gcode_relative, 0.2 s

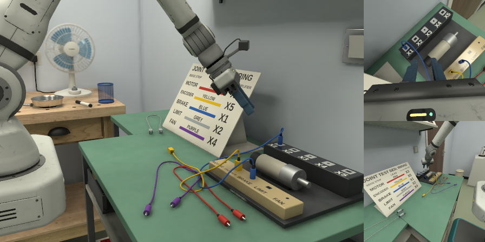R 655 -40 190, 52 -34 -78, -62 -78 -7, 31. Base. Camera 124 -710 372, 43 87 -26, 90 -44 1

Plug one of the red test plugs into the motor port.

G91 G1 X-37.4 Y-40.0 Z-15.4 A1.0 B0.4 C-10.5 S30.6
